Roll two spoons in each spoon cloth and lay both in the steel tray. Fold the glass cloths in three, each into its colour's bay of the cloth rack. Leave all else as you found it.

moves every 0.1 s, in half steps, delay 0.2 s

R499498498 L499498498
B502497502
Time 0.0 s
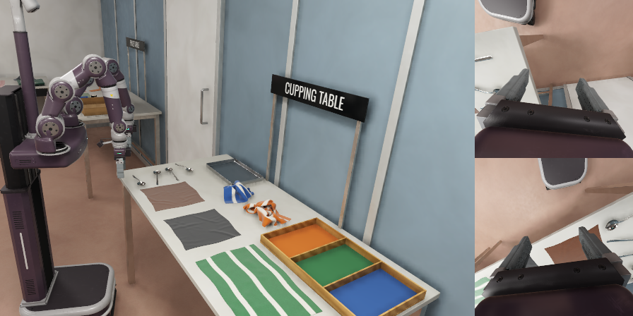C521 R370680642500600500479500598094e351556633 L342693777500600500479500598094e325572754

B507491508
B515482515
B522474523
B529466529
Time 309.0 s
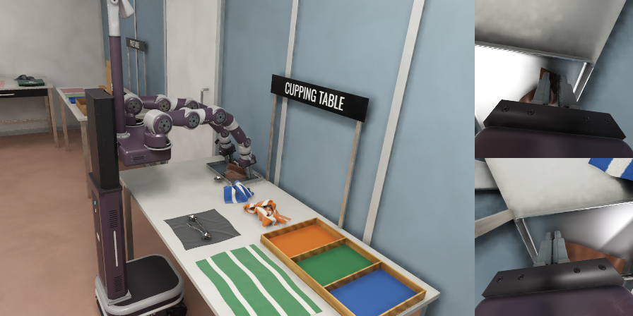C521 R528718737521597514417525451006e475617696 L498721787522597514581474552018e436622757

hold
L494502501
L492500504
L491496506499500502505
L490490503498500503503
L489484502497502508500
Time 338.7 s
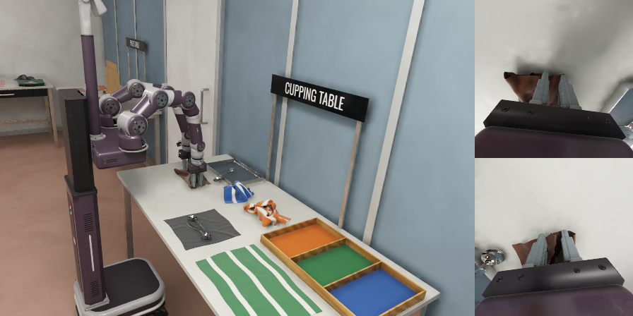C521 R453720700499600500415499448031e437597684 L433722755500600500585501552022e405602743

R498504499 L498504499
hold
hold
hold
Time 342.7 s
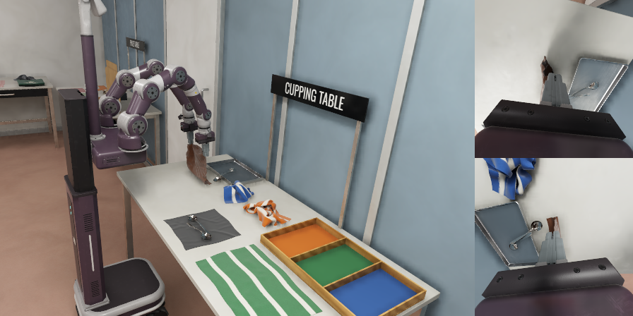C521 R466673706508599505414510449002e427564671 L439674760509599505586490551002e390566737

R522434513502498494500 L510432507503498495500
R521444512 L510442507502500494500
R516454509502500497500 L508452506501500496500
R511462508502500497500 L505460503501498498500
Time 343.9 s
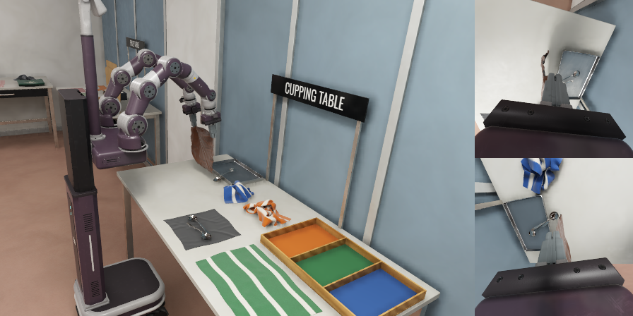C521 R474652711514599509416517448002e423556667 L442652762515599509584483551002e382556733

hold
hold
hold
hold
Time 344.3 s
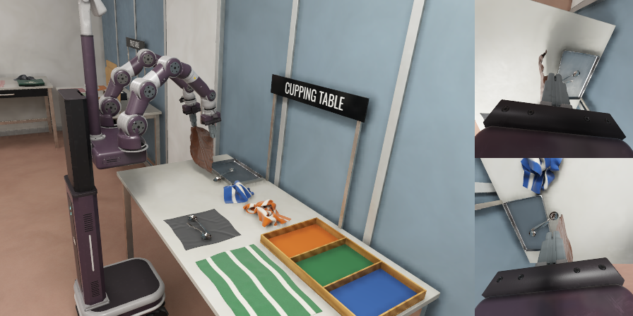C521 R473652711514599509416517448002e423556667 L442652762515599509584483551002e381556733

hold
hold
hold
hold
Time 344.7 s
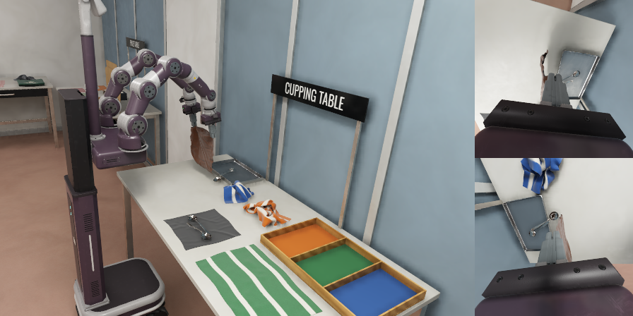C521 R473652711514599509416517448002e423556667 L442652762515599509584483551002e381556733

hold
hold
hold
hold
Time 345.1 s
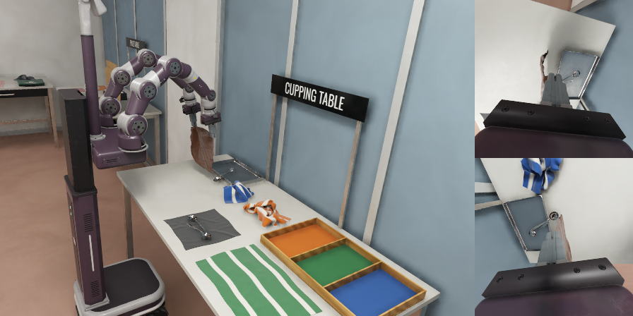C521 R473652711514599509416517448002e423556667 L442652762515599509584483551002e381556733

hold
hold
hold
R503512500498500503500 L502512501498500503500
R507528500495500507500 L506528502497500508500
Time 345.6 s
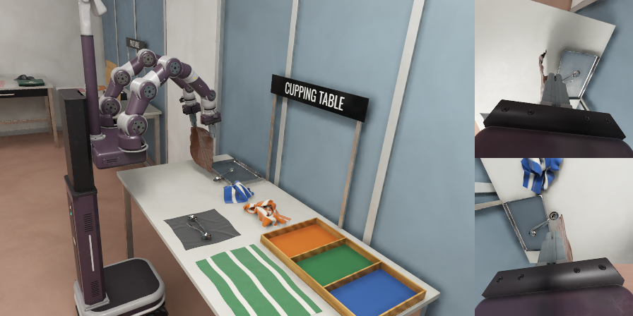C521 R473652711514599509416517448002e423556667 L442652762515599509584483551002e381556733

R509544501493500510500 L509546504495500511500
R507556500494500513500 L508560506492500511500
R498562496494500513500 L495564497492500511500
R484560491494500508500 L480560486496500509500
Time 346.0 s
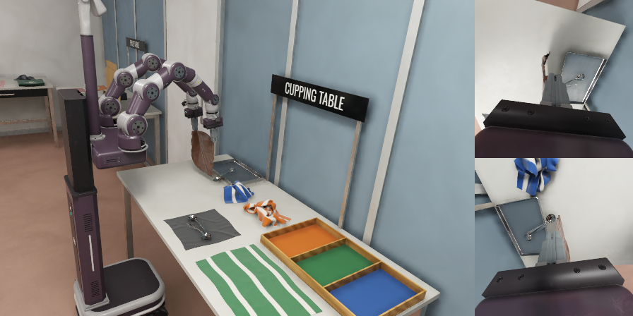C521 R475661712506600504415507448002e429564672 L444662763507600504585492552002e389564737

R472556485497500505500 L471554479497500505500
R462552481498500503500 L465550477497500505500
R459550478498500503500 L462548478
R458546476 L462548478
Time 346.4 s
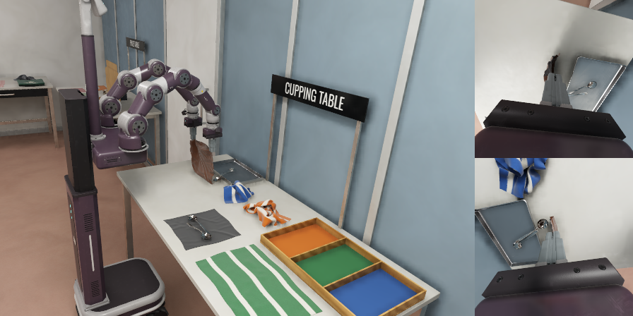C521 R470675709501600500415501448002e432569675 L439675759501600500585499552002e393570739

R458544473 L458546476
R458542470 L457542474
R456542469 L455540473
R456544472 L454540472
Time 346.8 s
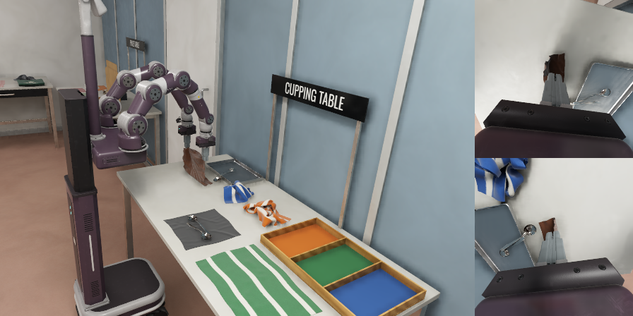C521 R461685703500600500415500448002e431571675 L430686754500600500585500552002e393572738

R456544472 L456542472
R456542472 L458542473
R456540472 L458542473
R456540472 L455542470
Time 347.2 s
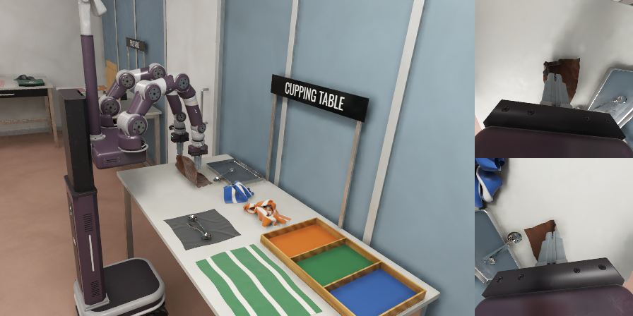C521 R451697696500600500415500448002e431575676 L420697747500600500585500552002e394575737

R456542472 L454542472
R456542472 L457542474
R456542472 L458542473
R455544473 L456542472
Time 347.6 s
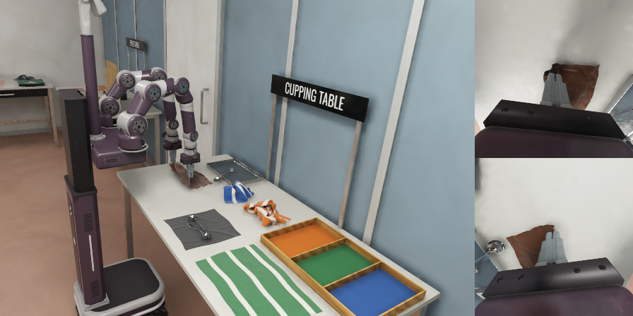C521 R441707690500600500415500448002e430580678 L410707741500600500585500552002e396581736

R452544474e501536516 L455542473
R455540473e507536525 L454540475e504520498
R461536475e507534522 L458534476
R466530479e500532510 L465530477e513532495
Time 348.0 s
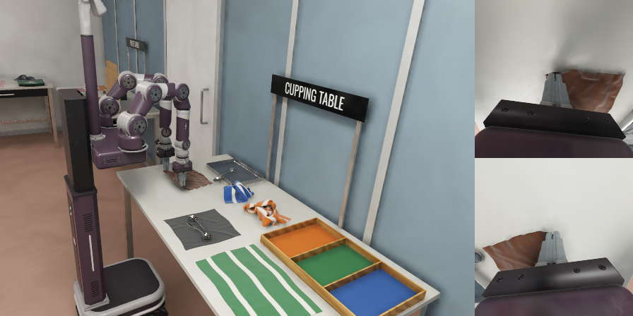C521 R432716684500600500415500448002e430588682 L401717736500600500585500552002e398589735

R471524479e498526506 L468524480e514528498
R475518483e500522507 L474518482e509522494
R480514486 L478514487
R485508490 L484510491
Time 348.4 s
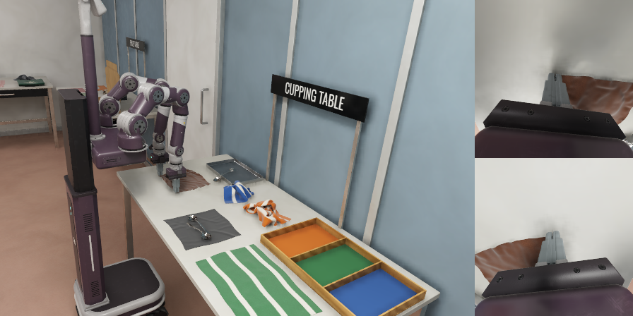C521 R427721680500600500415500448002e430594685 L395722732500600500585500552002e400595733

hold
L497502498
hold
hold
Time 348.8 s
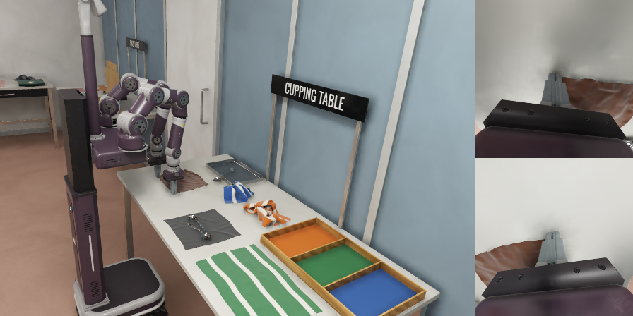C521 R425722679500600500415500448002e430596685 L393723731500600500585500552002e401596733

R497500498500500500514 L495502497499500502514
R495500497500500500518 L493502495499500502518
R493496495 L493500495500500500500
R492492497 L495496497
R495478497 L497488498
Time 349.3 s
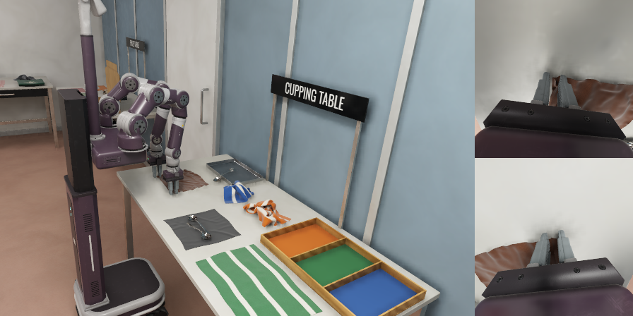C521 R424722679500600500415500448020e429596685 L393723730500600500585500552020e401596732

R500462497 L497480500
R511448505500502500500 L496470502
R524440515500504500503 L498464506500500500505
R534456521500516500500 L502462511
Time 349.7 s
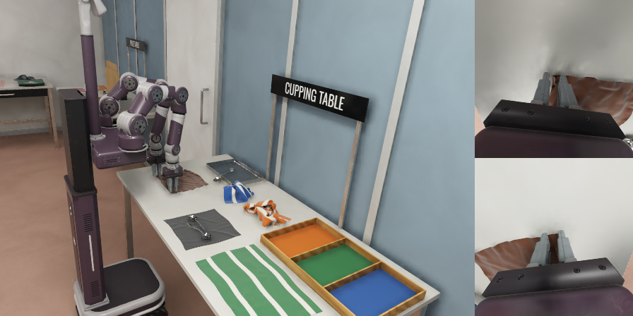C521 R425715679500600500415500448020e428588683 L392719730500600500585500552020e399592732

R540478530500528500500 L506466519500500500497
R549486542500534500500 L510474527
R557486550500534500500 L513484534
R559486552500532500500 L516490536
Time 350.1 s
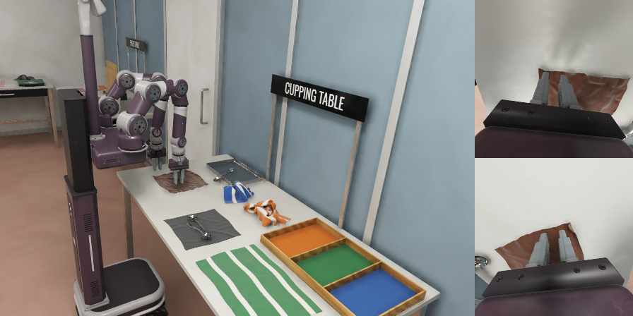C521 R434708686500600500406500465023e429581681 L393712734500600500585500552022e396584735

R559484552500534500504 L516492536
R562484551500534500500 L516490536
R563484549501532498500 L516490533
R563484549501532498500e506506502 L517492534e504494525
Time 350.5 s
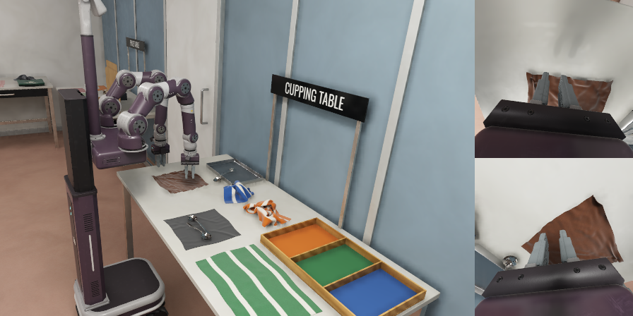C521 R449705699499600500400499493027e433581682 L398709744500600500585500552022e393582741

R563484549500532500500e514522505 L516492536e504496525
R560486550500534500500e516522509 L515492535
R559488549501534498500e516524512 L516490533
R560486550501532498503 L517490534
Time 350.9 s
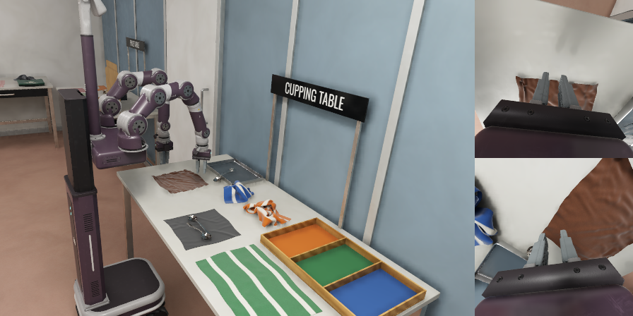C521 R462702710499600500401499516027e436585683 L401708751500600500585500552022e393581746

R560486550501532498500 L516490533
R553488543501528498496 L514492532
R545490534501522498500 L510494527
R532492525501516498500 L506494519
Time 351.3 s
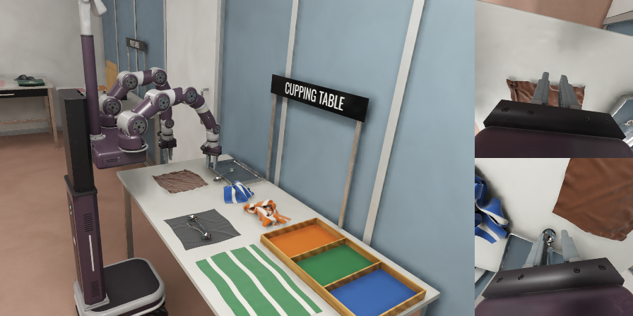C521 R475699720499600500408500539026e440593686 L405706759500600500585500552022e391581750

R518494515501512498500 L505494511
R510494507 L502496504
R503496502501502498500
hold
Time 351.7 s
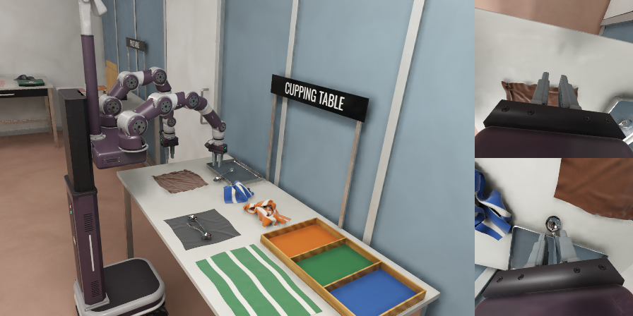C521 R480698725500600500412500547026e441597687 L406705762500600500585500552022e391581751

hold
B501500500
B509500500
B521500500
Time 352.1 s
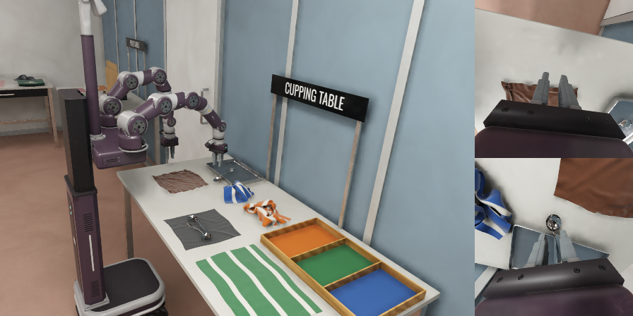C521 R480698725500600500412500548026e441597687 L406705762500600500585500552022e391581751

B530499500
B531499500
B523500500
hold
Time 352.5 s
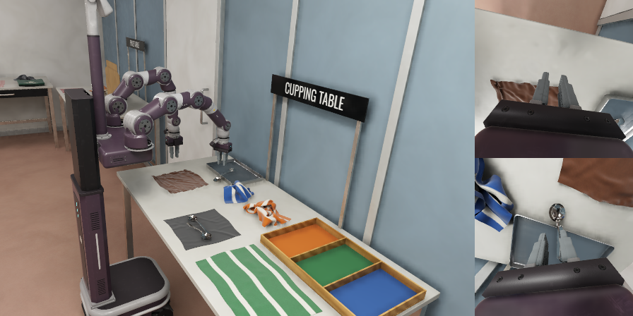C521 R492699732500600500412500548026e451597693 L418706769499600500585501552022e401581757

hold
hold
hold
hold
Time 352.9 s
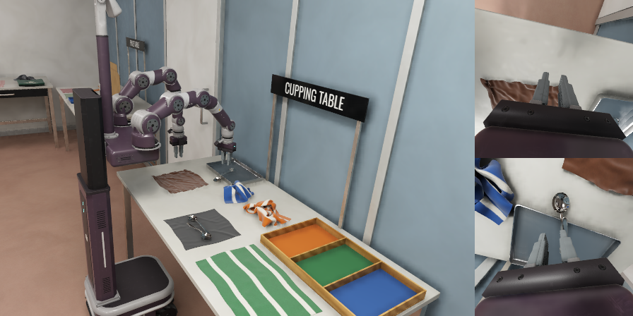C521 R491697732501600500412501548026e453596694 L417705769500600500585500552022e402580758

hold
hold
hold
R495496497
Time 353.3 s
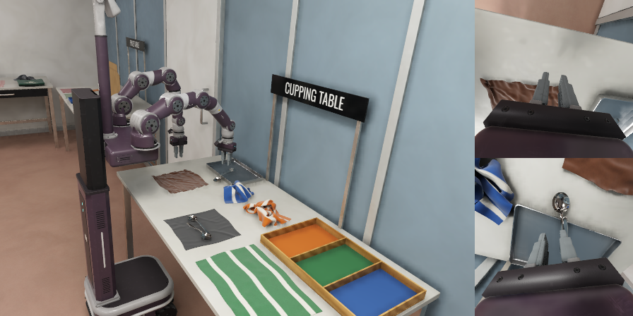C521 R492698732500600500412500548026e453597694 L418706770500600500585500552022e403581759

hold
hold
hold
hold
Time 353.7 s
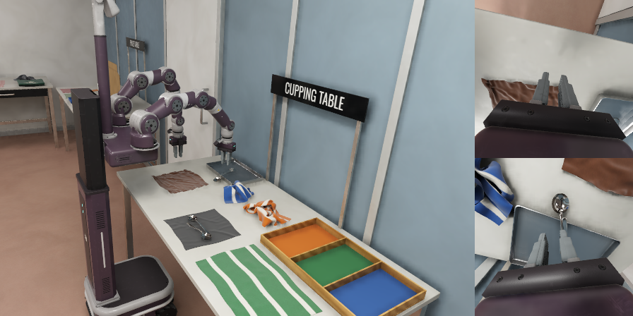C521 R492698732500600500412500548026e453597694 L418706769500600500585500552022e403581759

R498498499
R499502504504502498500
R502508514508504496500
R507514525513508492500
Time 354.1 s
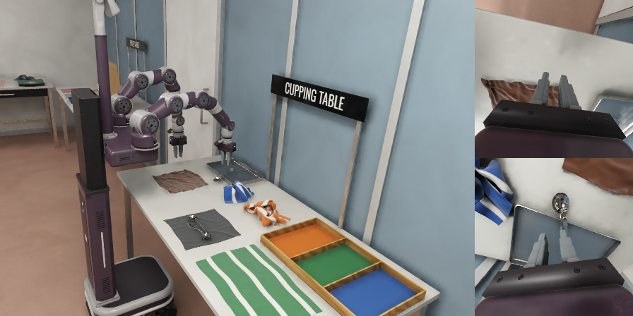C521 R492699733501600502413500549026e453597694 L418705769500600500585500552022e402581759

R509518529515510489500
R510520531515510489500
R510520531517510490500
R509516529516508492500
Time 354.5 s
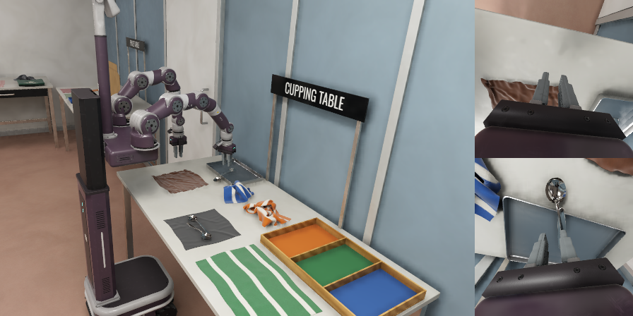C521 R494703739508599511416501554026e452600695 L418706769500600500585500552022e403581759

R507514522513506492500
R505510518510506493500
R504506512508504496500
R499502504504502498500
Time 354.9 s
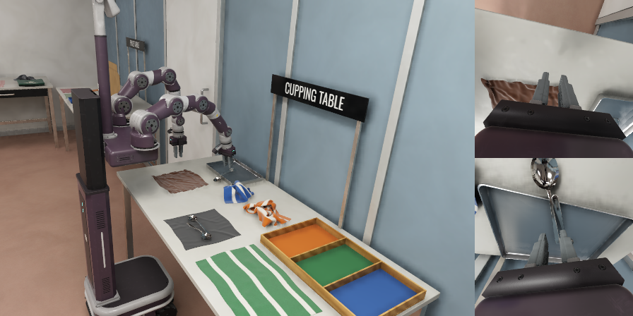C521 R496707745514597519419500559026e452604697 L418706769500600500585500552022e403581759

hold
hold
hold
R498502499499500502500
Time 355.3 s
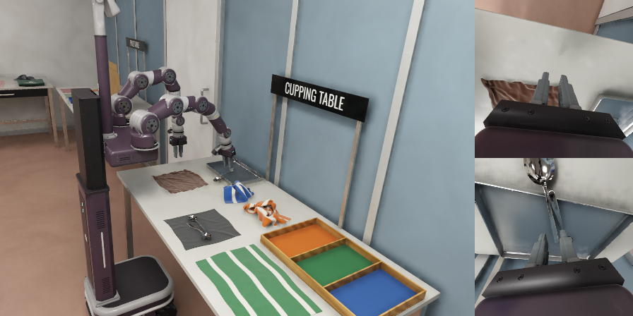C521 R496707746515597521420500560026e452604697 L418706769500600500585500552022e403581759

R500508500496500502503
R500514503494498505500
R499518504493498507496
R499520502492500504500
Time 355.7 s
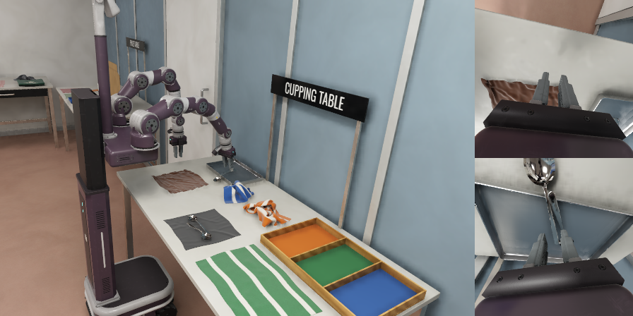C521 R496709746513598518419500559029e452608697 L418706769500600500585500552022e403581759

R499520502
R500516503
R500514500500500500500
R500508497
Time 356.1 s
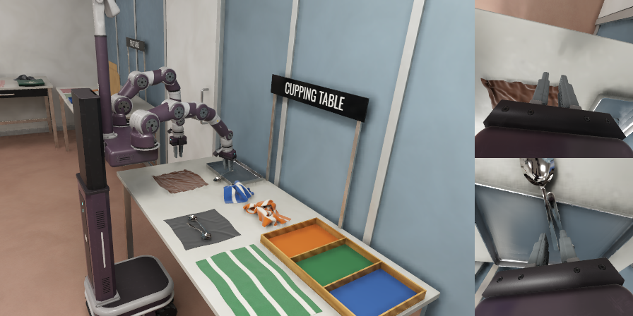C521 R496714747511598514419500559025e452615699 L418706769500600500585500552022e403581759

R500504497
hold
R498500499
R498498499500500500489
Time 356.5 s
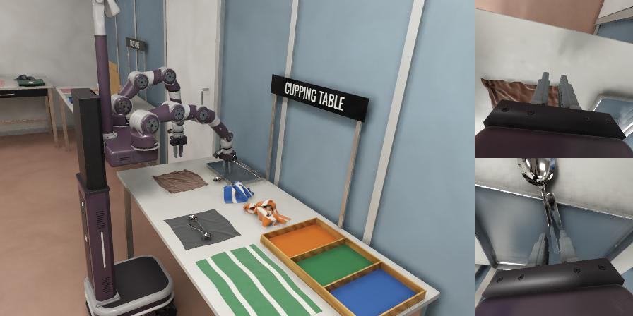C521 R496715747511598514419500559025e453616699 L418706769500600500585500552022e402581759

hold
hold
hold
R500498497500500500486
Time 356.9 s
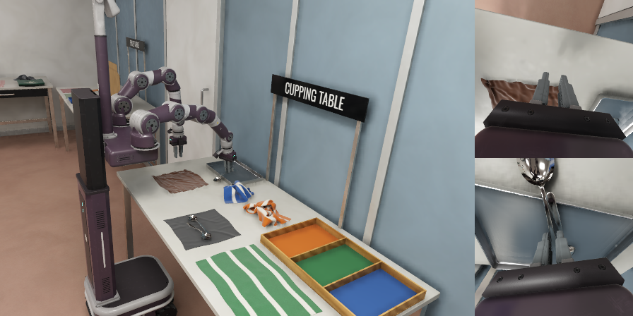C521 R496716747510598514419500559014e452617699 L418706769500600500585500552022e402581759

hold
hold
hold
hold
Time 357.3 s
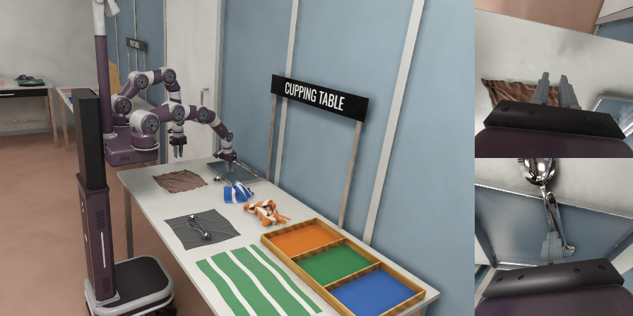C521 R497716747510598514419500559000e453617699 L418706769500600500585500552022e402581759

hold
hold
hold
R500498500502502501516
R502496504502504501521
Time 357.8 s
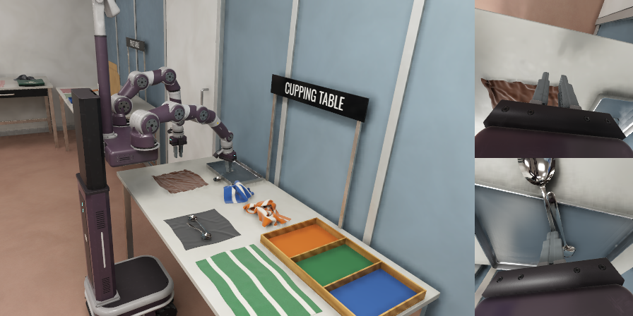C521 R496716747510598514419500559000e453617699 L418706769500600500585500552022e402581759

R505496506
R507498510
R507502510
R507506507
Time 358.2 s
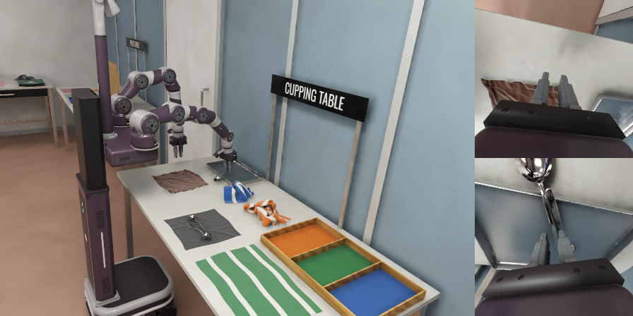C521 R498715749510598514420499560021e453620699 L418706769500600500585500552022e403581759

R505510503
R500512500
R498510499
R500508497
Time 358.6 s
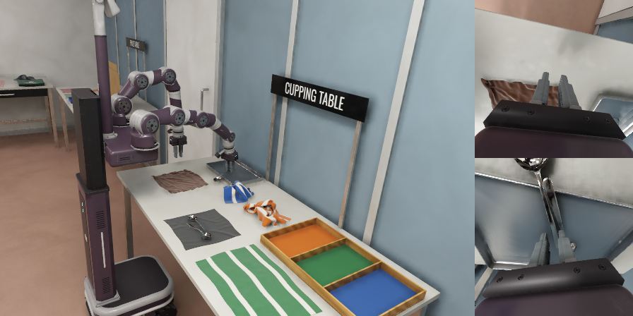C521 R499717751510599514420499560021e453625699 L418706769500600500585500552022e402581759

R500504497
hold
hold
R498498499500500500496
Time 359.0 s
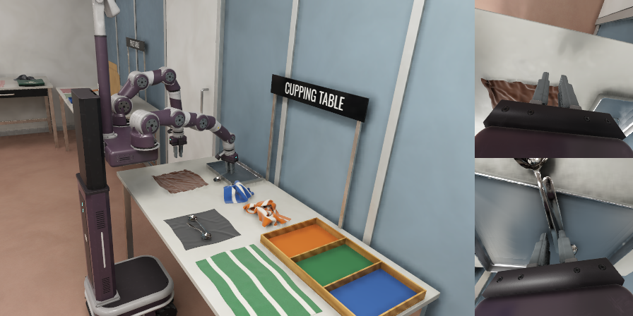C521 R499719751510598514420499560021e453627699 L418706769500600500585500552022e402581759

R500500497500500500492
R498502496
hold
R497502498
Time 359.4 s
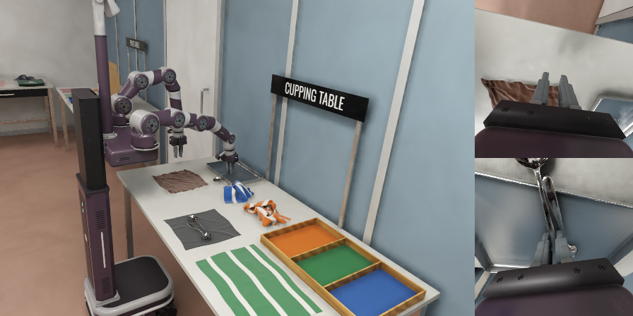C521 R499719751510598514420499560013e453628698 L418705769500600500585500552022e402581759

R497502498498500499487
hold
hold
hold
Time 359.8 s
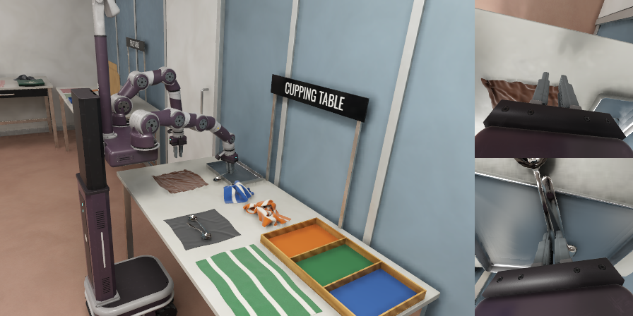C521 R499720751510599514420500560011e452628699 L418706769500600500585500552022e403581759

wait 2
R498492496500498500500
R495482494
R493466493500498500500
R490458490500494500500
R476456488500490500500
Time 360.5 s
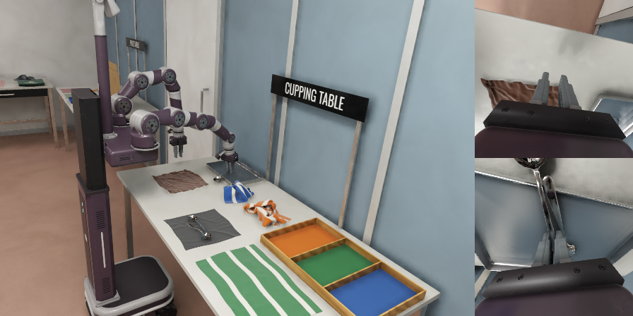C521 R499717750510598514420500559011e453622699 L418706769500600500585500552022e402581759

R464462485499486502500
R452474481496478502500
R443486480496470502500
R438492481496468502500
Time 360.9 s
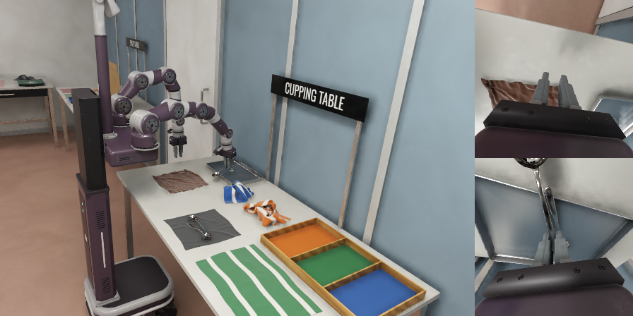C521 R493709748509598515414500552011e451607699 L418706769500600500585500552022e402581759

R436492479496470502500
R436494479496470502500
R435496481496470502500
R435496481496470502500
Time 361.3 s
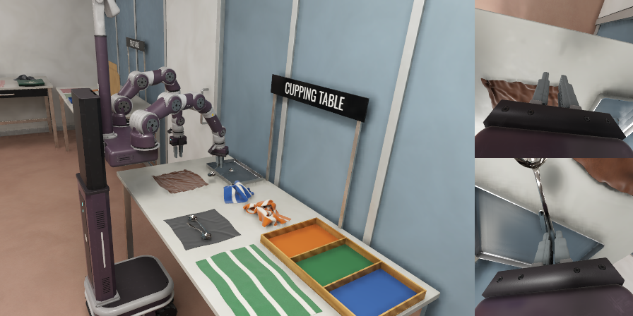C521 R480707744505599515405501530011e446598699 L418706769500600500585500552022e403581759

R432498482498470503500
R432500482499470502500
R431500483497468500500
R433502484497468500500
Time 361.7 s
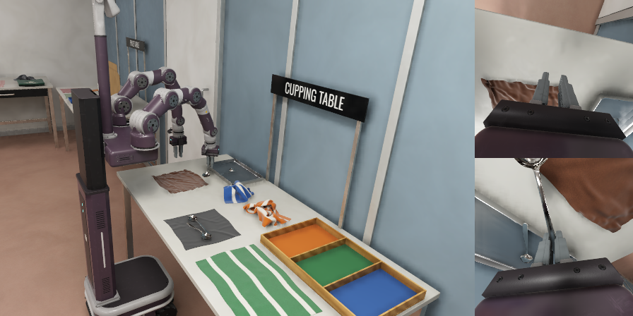C521 R464707739501599514400501504011e440592700 L418706769500600500585500552022e403581759

R436504487497468500500
R438508488497468500500
R439510486497468500500
R440512487497468500500
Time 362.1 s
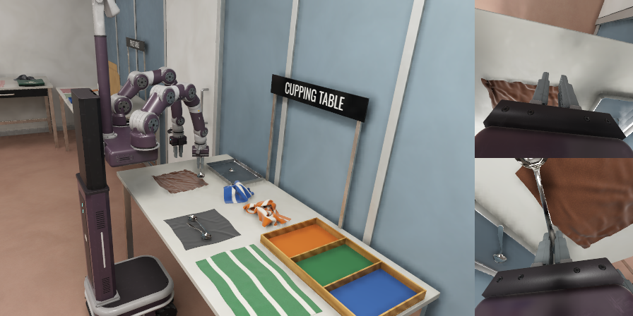C521 R449709736498599511402501479010e434590701 L418706769500600500585500552022e403581759

R441510490499466502500
R442510488499468502500
R443510487498468499500
R445510488498468499500
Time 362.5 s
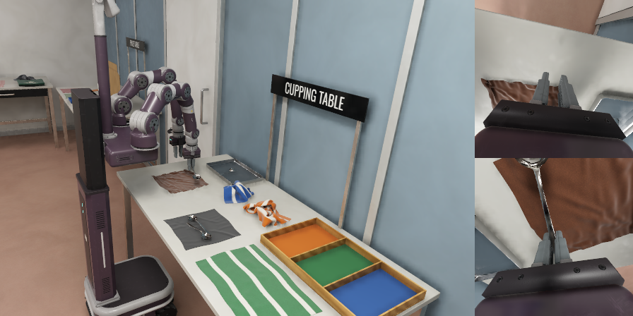C521 R438711734496599510409500458010e427590703 L418706769500600500585500552022e403581759

R449510489497470500500
R460516491499476502500
R470524494500486500500
R483530496500494500500
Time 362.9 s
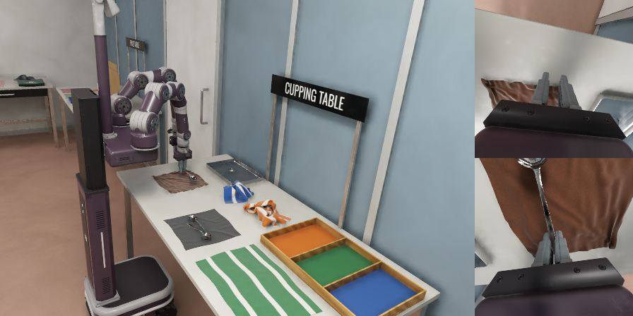C521 R426714732495600507422500438010e421592705 L418706769500600500585500552022e403581759

R493532495500498500500
R498524499
R497516498
hold
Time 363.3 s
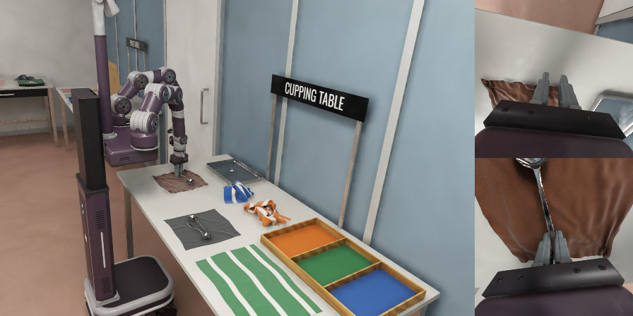C521 R423722732494600506425500434010e420598706 L418706769500600500585500552022e403581759

R500500497
hold
hold
hold
